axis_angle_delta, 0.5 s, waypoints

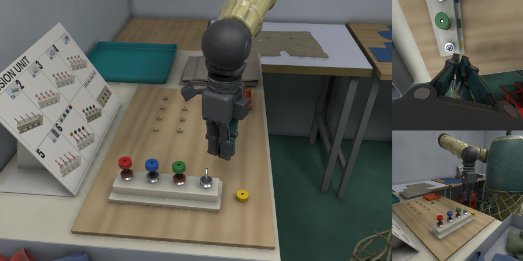R 600 267 942, 0 0 -100, -9 -100 0, 5. Base. Camera 374 843 1426, 36 -73 -58, -90 -44 0

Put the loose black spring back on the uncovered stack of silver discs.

position: 1.9 2.7 -1.2; rotation: -0.67 -0.73 0.14 0.2; gripper: 0.7
base: 0.0 0.0 0.0
